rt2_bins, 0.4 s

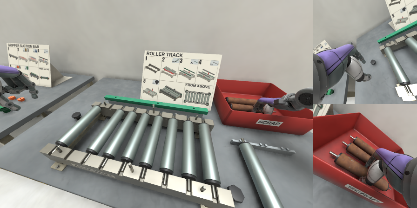R 569 -497 831, 0 0 -100, 98 -18 0, 20, tips 14 22 124, 14 69 125, 7 45 63, -10 43 56. L 458 405 1012, 0 0 -100, -100 0 0, 26, tips 15 -18 124, 15 -76 125, 7 -43 74, -10 -40 66. Base. Head 0 39. Camera 202 0 1204, 78 0 -63, 0 -100 0

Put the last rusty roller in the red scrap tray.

0 128 128 127 128 128 128 203 126 104 135 124 150 136 128 128 128 128 128 128 128 128 128 128 128 128 185 128 128 128 128 128 128 128 128 128 128 128 128 128 128 128 128 128
